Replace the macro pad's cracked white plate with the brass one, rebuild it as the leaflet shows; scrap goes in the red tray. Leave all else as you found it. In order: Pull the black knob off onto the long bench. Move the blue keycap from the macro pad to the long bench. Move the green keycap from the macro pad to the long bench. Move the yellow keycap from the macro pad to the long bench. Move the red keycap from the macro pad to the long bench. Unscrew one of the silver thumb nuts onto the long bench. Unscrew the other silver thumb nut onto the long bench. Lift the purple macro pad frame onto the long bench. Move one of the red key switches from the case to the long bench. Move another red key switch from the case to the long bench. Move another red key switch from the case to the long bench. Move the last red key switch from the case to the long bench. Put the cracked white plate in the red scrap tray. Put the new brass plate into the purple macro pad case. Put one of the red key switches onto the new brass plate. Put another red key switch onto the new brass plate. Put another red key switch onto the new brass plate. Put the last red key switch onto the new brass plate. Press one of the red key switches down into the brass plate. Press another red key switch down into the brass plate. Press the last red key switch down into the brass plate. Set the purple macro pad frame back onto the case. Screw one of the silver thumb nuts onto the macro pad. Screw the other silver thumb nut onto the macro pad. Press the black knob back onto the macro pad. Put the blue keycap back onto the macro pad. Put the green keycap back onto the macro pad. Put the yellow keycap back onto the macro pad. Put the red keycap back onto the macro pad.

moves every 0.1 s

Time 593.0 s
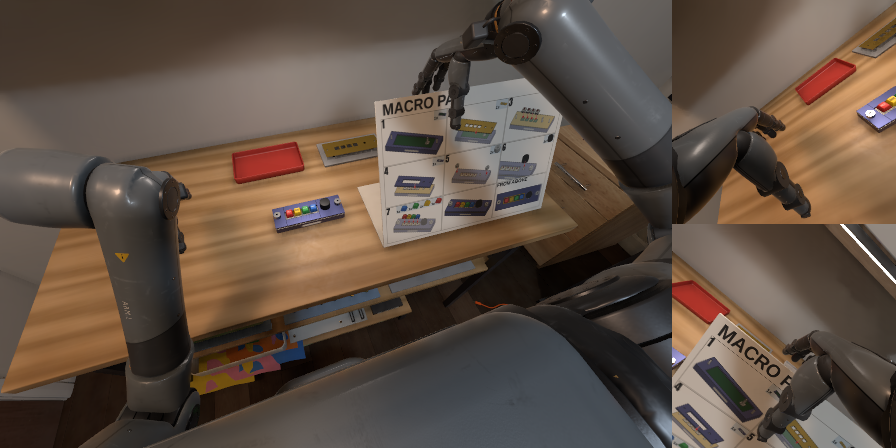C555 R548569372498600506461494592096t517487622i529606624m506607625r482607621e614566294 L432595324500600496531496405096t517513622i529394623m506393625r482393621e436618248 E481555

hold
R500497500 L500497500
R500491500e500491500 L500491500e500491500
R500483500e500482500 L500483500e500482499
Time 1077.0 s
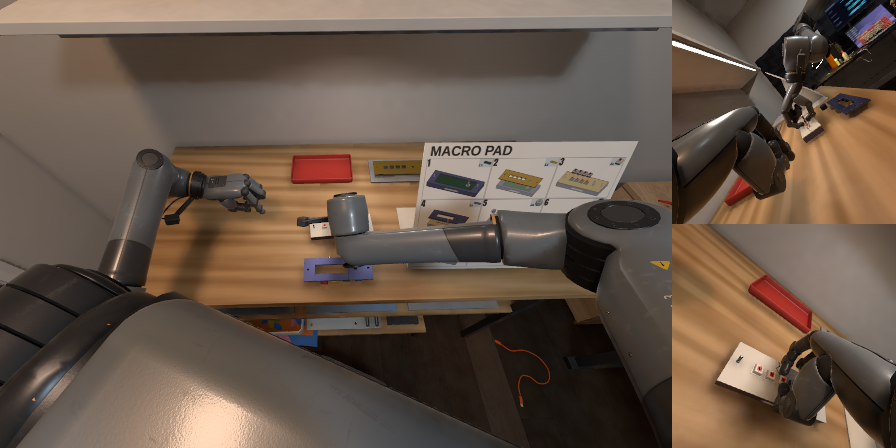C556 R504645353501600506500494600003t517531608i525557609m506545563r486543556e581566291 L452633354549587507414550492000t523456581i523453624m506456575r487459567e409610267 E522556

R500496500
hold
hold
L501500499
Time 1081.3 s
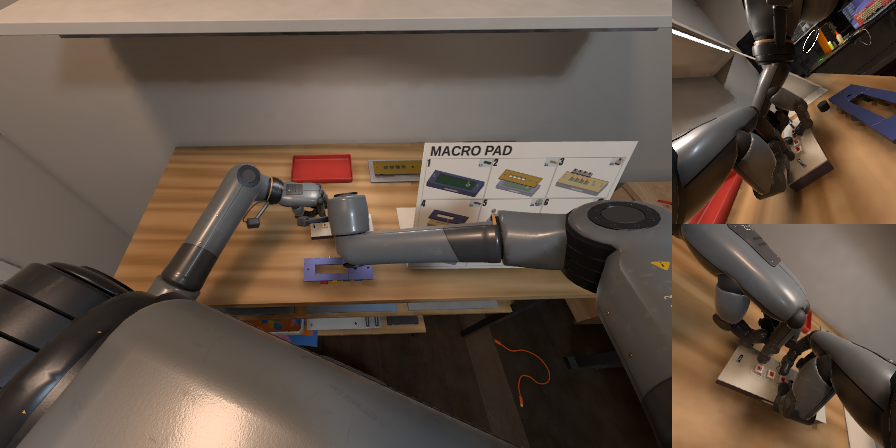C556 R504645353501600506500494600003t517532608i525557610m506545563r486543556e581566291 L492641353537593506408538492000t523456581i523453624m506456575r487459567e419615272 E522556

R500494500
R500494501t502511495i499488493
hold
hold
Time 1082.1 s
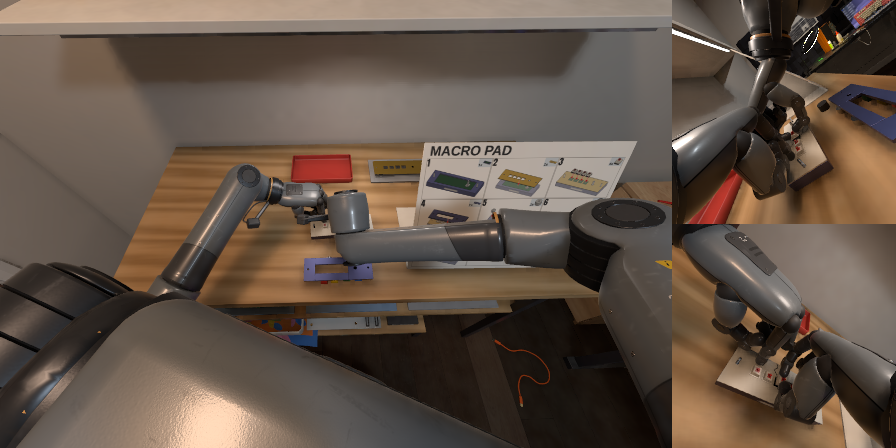C556 R504643353501600507500493600000t517533607i525554609m506545563r486543556e581565292 L492641354537593506408538492000t523456581i523453624m506456575r487459567e419615272 E522556

R500497501t502509496i499492495
R500495500t502508496i499493495
R500494500t502507497i499493496
R501494501i499494496
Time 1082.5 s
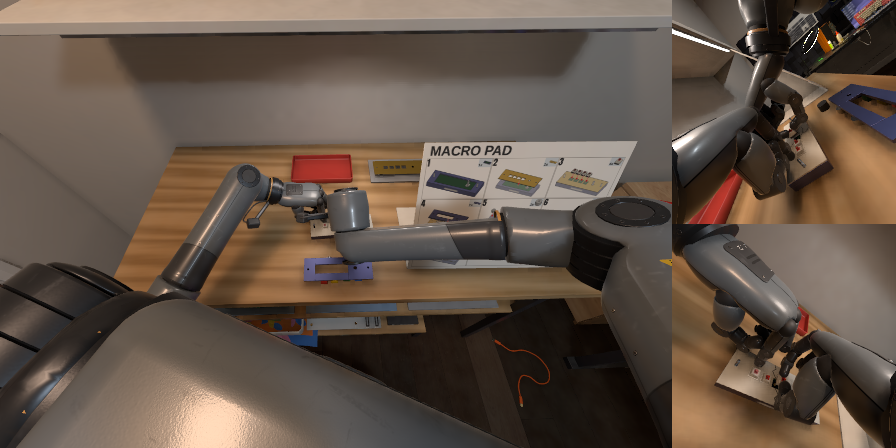C556 R504641353501600507500493600000t517533607i525554609m506545563r486543556e582564292 L492641354537593506408538492000t523456581i523453624m506456575r487459567e419615272 E522556

R501494502t502506497
R501495502
hold
Rt502505498i500495497
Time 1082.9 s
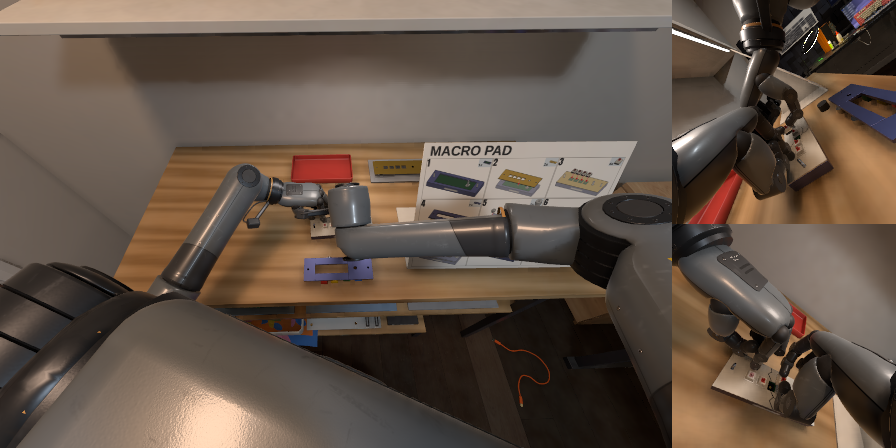C556 R505639354501600507500493600000t517533607i525554609m506545563r486543556e582563292 L492641354537593506408538492000t523456581i523453624m506456575r487459567e419615272 E522556

R500500501
hold
Li500501499
R500500500 L500504500
L500499500
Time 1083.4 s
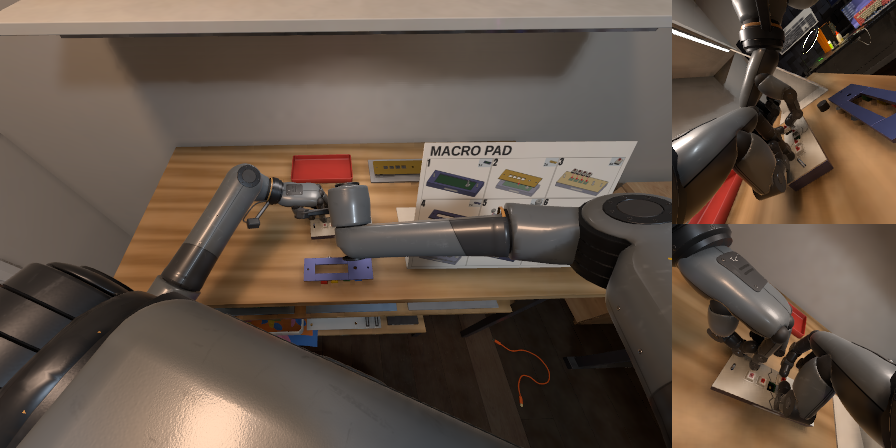C556 R504639354501600506500494600000t517533607i525554609m506545563r486543556e582563292 L492641354537593506408538492000t523457581i523453624m506456575r487459567e419615272 E522556

L497493500
L487490500
R500500500 L476492499
R500500504 L470495499i500499500
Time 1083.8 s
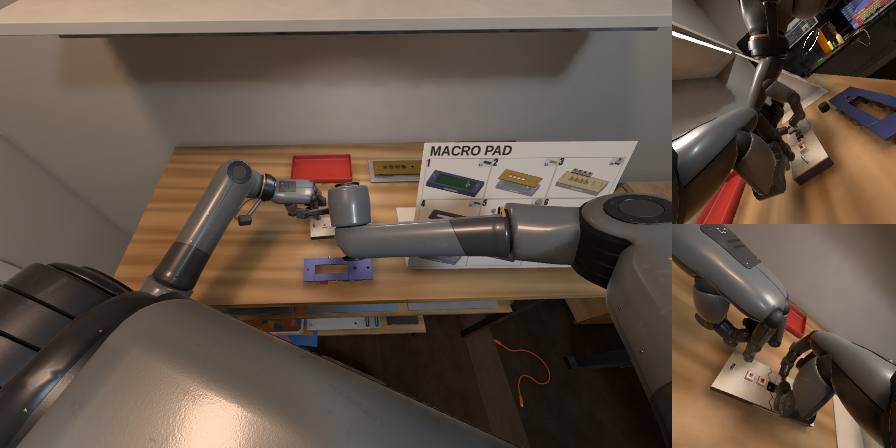C556 R504639354501600506500494600000t517533607i525554609m506545563r486543556e582563291 L486638353537593506407537492000t523457581i523453624m506456575r487459567e417614271 E522556

R499500510e495497503 L470497500
R499500517e492496504 L475498501
R499500521500501500500 L480499500
R500501523 L486498500
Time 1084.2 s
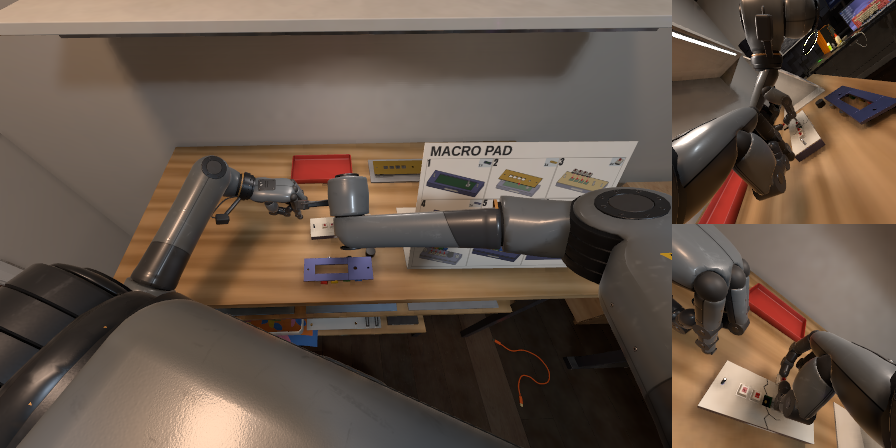C556 R504639360501600506501494600000t517533607i525554609m506545563r486543556e579562293 L475637353537593506408537492000t523457581i523453624m506456575r487459567e413612269 E522556

R500502522 L490499499
R500504522 L495499499
R500506522
R500509521
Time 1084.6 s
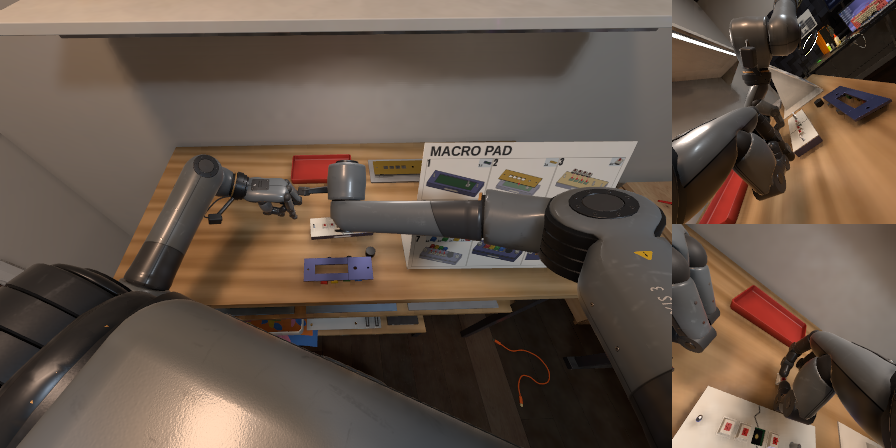C556 R504640369501600506501494600000t517533607i525554609m506545563r486543556e573564294 L473637353537593506408537492000t523457581i523453624m506456575r487459567e412612268 E522556

R500510519
R500511513e487504502
R500512508 L500500500
R500510504
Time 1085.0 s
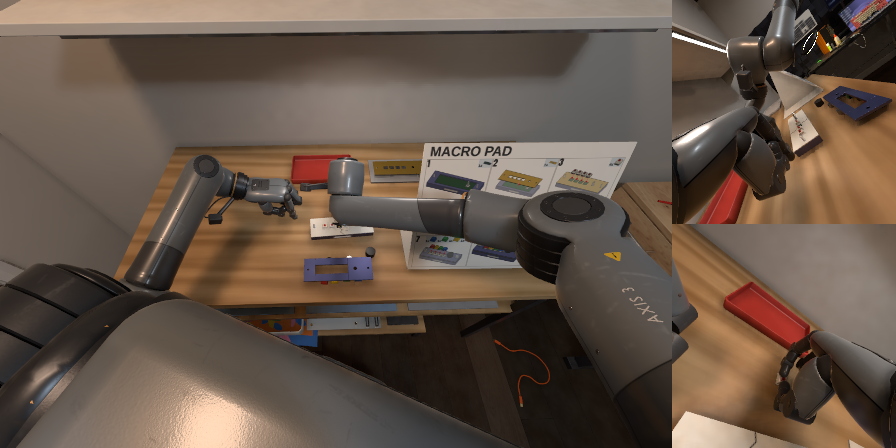C556 R504645376501600506501494600000t517533607i525554609m506545563r486543556e568567295 L473637353537593506407537492000t523457581i523453624m506456575r487459567e412611268 E522556

R500507501
R500504500
hold
hold
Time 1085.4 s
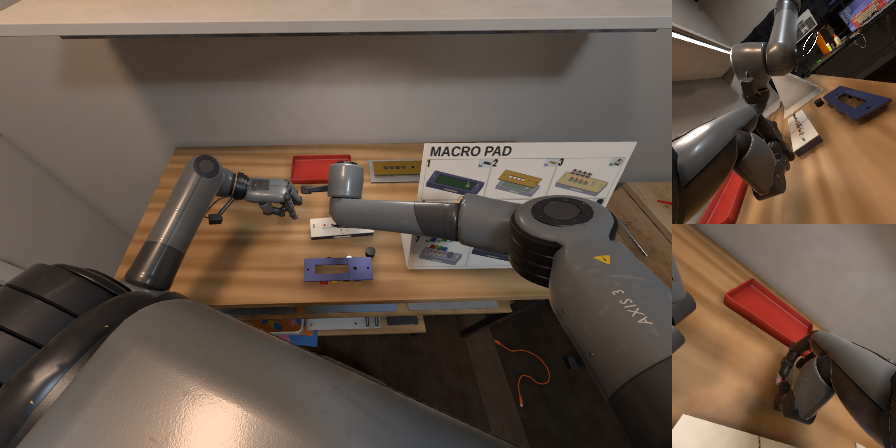C556 R504648376501600506501494600000t518533607i525554609m506545563r486543556e567568294 L473637353537593506407537492000t523457581i523453624m506456575r487459567e412612268 E522556

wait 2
R501501500
hold
R501502499500501500500
hold
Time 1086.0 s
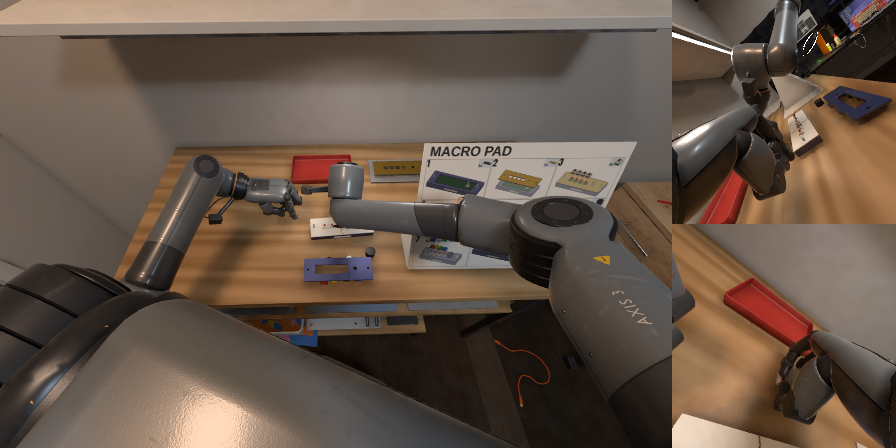C556 R504648376501600506502494600000t518533607i525554609m506545563r486543556e567568294 L473637353537593506407537492000t523457581i523453624m506456575r487459567e412612268 E522556

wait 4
Rt501502499i500497498
Rt500499500i500499500
Ri500501500
Rt500498500i500502500
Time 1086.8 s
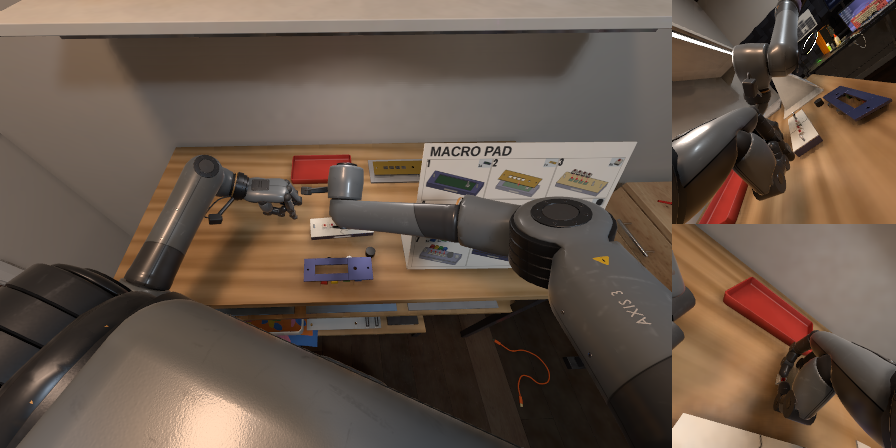C556 R504648376501600506502494600001t517532607i525554609m506545563r486543556e567568294 L473637353537593506407537492000t523457581i523453624m506456575r487459567e412612268 E522556

R500500500t500497500i500503500
Rt500497500i500504500
Rt500494501i501511500m500499504r500499504
R500500500t500497500i501511499m500498507r500497506
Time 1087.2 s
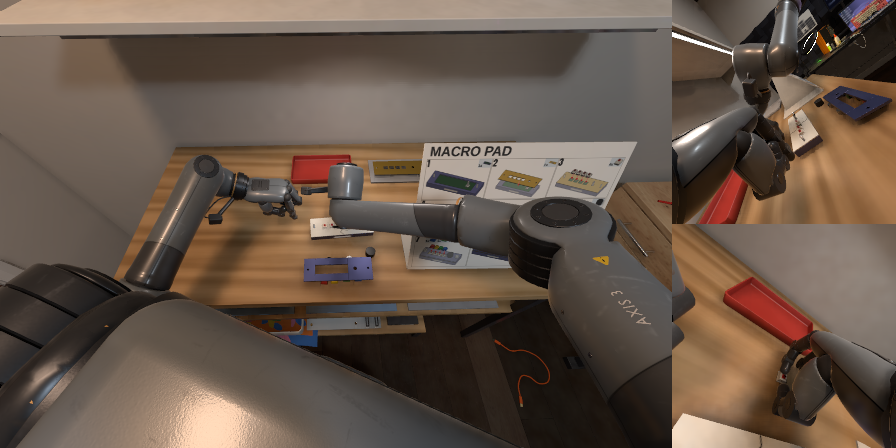C556 R504648376501600506502494600009t517528608i525562609m506544565r487542558e567569294 L473637353537593506407537492000t523457581i523453624m506456575r487459567e412612268 E522556

Rt500499500i501510499m500499508r500498507
Ri501506500m500500507r500499506
Ri500503500m500501505r500500505
Ri500501500m500500503
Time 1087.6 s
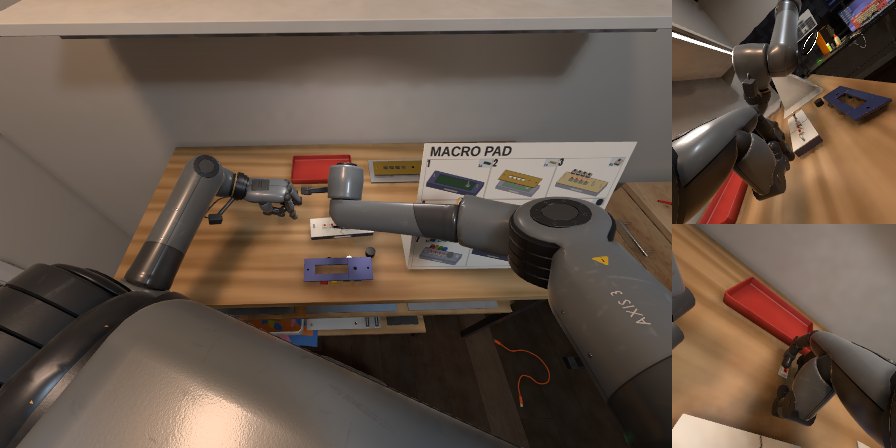C556 R504649376501600506502494600012t517528607i526569608m506544574r487540565e567569294 L473637353537593506407537492000t523457581i523453624m506456575r487459567e412612268 E522556

Ri500499500m500500502
Ri500498500
Ri500497500
Ri500497500
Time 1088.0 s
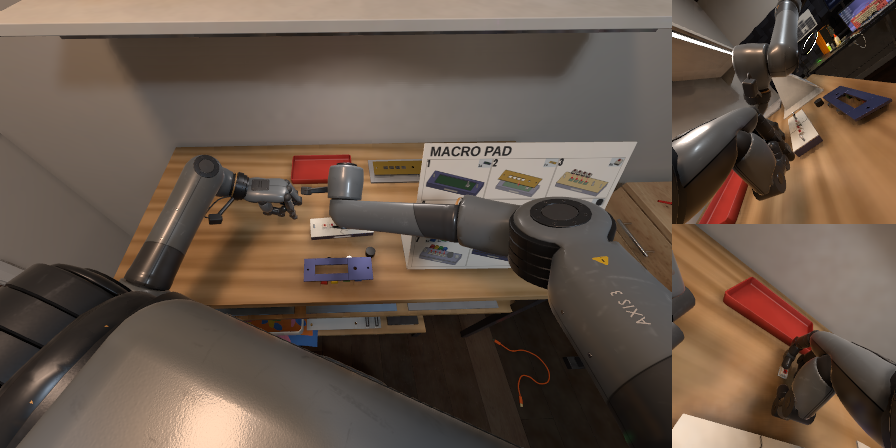C556 R504649376501600506502494600011t517528607i526567608m506544575r487540566e567569294 L473637353537593506407537492000t523457581i523453624m506456575r487459567e412612268 E522556

Ri500497500
Ri500498501
Ri500498501
hold
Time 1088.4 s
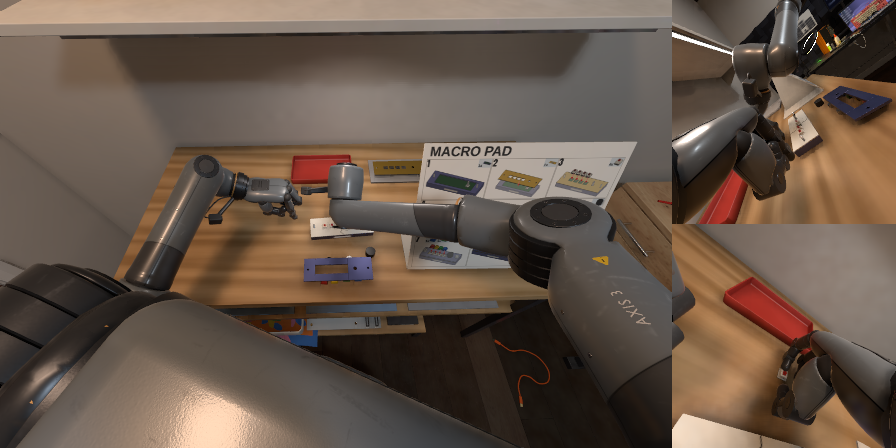C556 R504648376501600506502494600009t518528608i526564609m506544575r487540566e567569294 L473637353537593506407537492000t523457581i523453624m506456575r487459567e412612268 E522556

hold
hold
hold
R500498500
R500497500
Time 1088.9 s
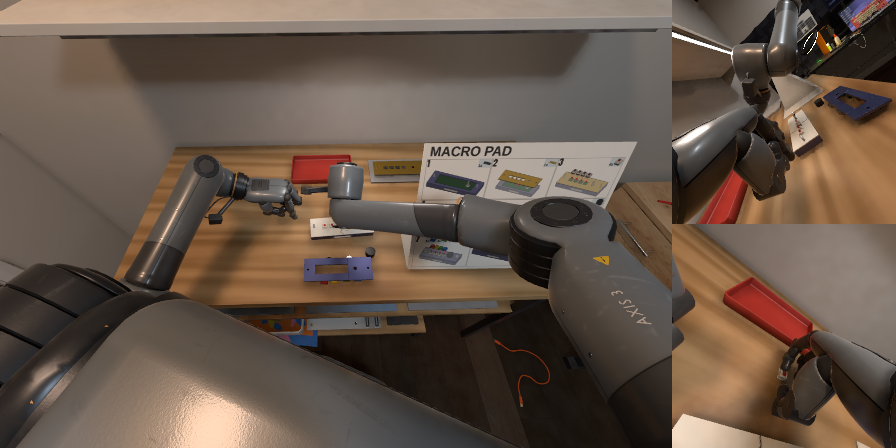C556 R504648376501600506502494600009t518528607i525564609m506544575r487540566e567568294 L473637353537593506407537492000t523457581i523453624m506456575r487459567e412612268 E522556

R500495501
R500494501i500501499
R500493501
R499493501
